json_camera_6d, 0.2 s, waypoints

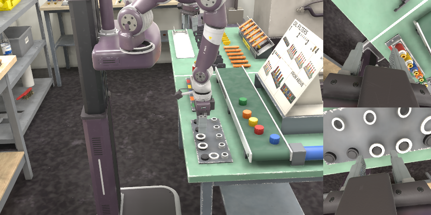R 153 72 1450, 3 88 48, 3 48 -88, 53. L 149 -421 1972, 4 88 48, 67 33 -66, 57. Base. Camera 1683, -4 -88 -47
{"right": {"position": [0.153, 0.072, 1.450], "rotation": [0.999, -0.035, 0.011, 0.027, 0.477, -0.878], "gripper": 0.053}, "left": {"position": [0.149, -0.421, 1.972], "rotation": [0.740, -0.351, 0.574, 0.672, 0.333, -0.662], "gripper": 0.057}, "base": [0.000, 0.000, 0.000]}

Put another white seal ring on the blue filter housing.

{"right": {"position": [0.152, 0.090, 1.460], "rotation": [0.999, -0.034, 0.011, 0.026, 0.477, -0.878], "gripper": 0.053}, "left": {"position": [0.149, -0.421, 1.972], "rotation": [0.740, -0.351, 0.574, 0.672, 0.332, -0.662], "gripper": 0.057}, "base": [0.000, 0.000, 0.000]}
